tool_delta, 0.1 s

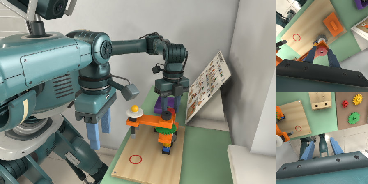R -90 294 384, -1 100 0, -26 -1 -97, 52. L 116 367 629, 0 100 0, 92 0 39, 39. Base. Camera 1253, 0 42 91, 100 0 0

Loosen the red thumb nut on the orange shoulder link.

R500500500 L500500500500500500483 B500500500
